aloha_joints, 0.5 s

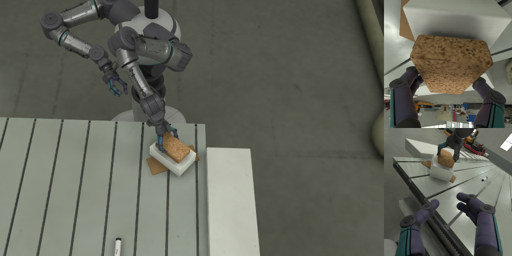R joints 86 25 84 132 19 30 -53, 234 119 110, 16 95 -28, 87 -1 48, 22, tips 0 -17 96, 8 16 96, -8 16 96. L joints 131 -23 -55 124 51 -30 -66, 249 386 83, -3 51 -86, -100 -9 -1, 56, tips 0 34 96, 8 -33 97, -8 -33 97. Torso joints 194. Camera 880 985 1447, -44 -36 -82, -70 71 7
[2.288, -0.406, -0.964, 2.160, 0.881, -0.516, -1.159, 0.68, 0.000, 0.034, 0.096, 0.008, -0.033, 0.097, -0.008, -0.033, 0.097, 1.496, 0.434, 1.458, 2.300, 0.334, 0.518, -0.927, 0.27, 0.000, -0.017, 0.096, 0.008, 0.016, 0.096, -0.008, 0.016, 0.096, 0.194]

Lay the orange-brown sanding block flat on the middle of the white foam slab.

[2.291, -0.398, -0.925, 2.182, 0.890, -0.472, -1.151, 0.50, 0.000, 0.009, 0.092, 0.008, -0.011, 0.094, -0.008, -0.010, 0.093, 1.491, 0.434, 1.457, 2.300, 0.329, 0.517, -0.928, 0.27, 0.000, -0.017, 0.096, 0.008, 0.017, 0.096, -0.008, 0.016, 0.097, 0.195]
